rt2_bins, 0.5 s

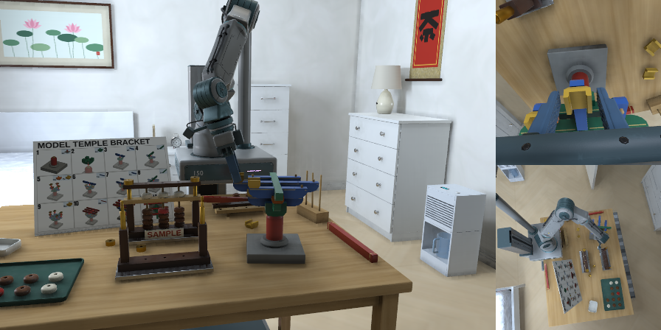R 526 -4 975, 7 29 -95, -97 22 0, 45. Base. Camera 1556 -215 1217, -95 22 -20, 23 97 1

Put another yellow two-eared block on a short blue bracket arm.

0 127 129 149 128 128 128 152 128 128 128
